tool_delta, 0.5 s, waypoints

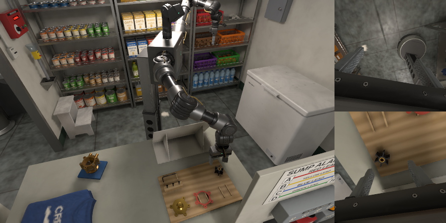R 261 875 610, 0 100 0, -98 0 -19, 74. L 410 542 1693, 0 100 0, -22 0 -98, 110. Base. Camera 1023, -2 63 78, 100 4 0

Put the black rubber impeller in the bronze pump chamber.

R501503501500500500500 L502502500500500500500 B501500529
